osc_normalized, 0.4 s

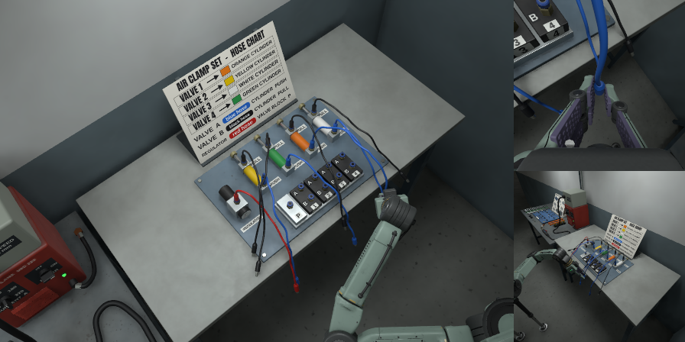R 676 33 922, 48 -29 -83, -27 -95 17, 14. Base. Camera 185 543 2236, 48 -12 -87, -32 -95 -5

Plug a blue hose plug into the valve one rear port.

[0.116, 0.328, 0.373, 0.125, -0.025, 0.432, 1.00, 0.000, 0.000, 0.000]
